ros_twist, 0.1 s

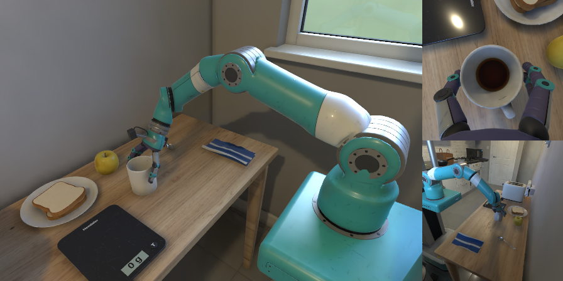R 593 127 71, 10 55 -83, 99 -17 0, 94, tips 0 -55 122, 10 54 123, -10 54 123. Camera 58 492 564, 51 -67 -54, -80 -60 0

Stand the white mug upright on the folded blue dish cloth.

twist: {linear: {x: 0.000, y: 0.000, z: 0.000}, angular: {x: 0.00, y: 0.00, z: 0.00}}
gripper: {position: 0.070}
thumb: {thumb_x: 0.000, thumb_y: 0.042, thumb_z: -0.001}
index: {index_x: 0.000, index_y: -0.040, index_z: -0.002}
middle: {middle_x: 0.000, middle_y: -0.038, middle_z: -0.002}
